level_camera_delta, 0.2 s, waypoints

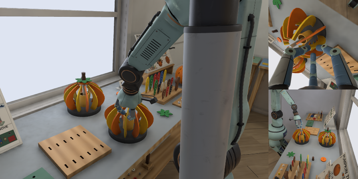R 5 409 696, -2 90 44, -63 33 -70, 19, tips 0 -17 147, 15 9 147, -15 9 147. Base. Camera 564, 3 40 92, 100 -8 0

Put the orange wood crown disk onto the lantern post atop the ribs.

R501455499500500500499t500501500i500500500m500500499 B500500500
